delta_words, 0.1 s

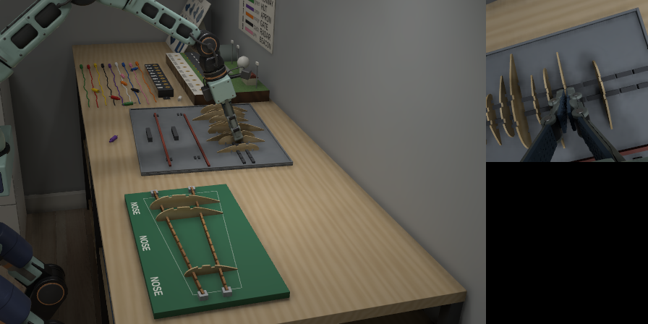R 3 646 1610, 33 94 9, 23 1 -97, 2. Base. Camera 1537, 1 42 91, 100 -3 0

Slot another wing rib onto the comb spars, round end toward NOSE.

R up 2 close 2 B500500500
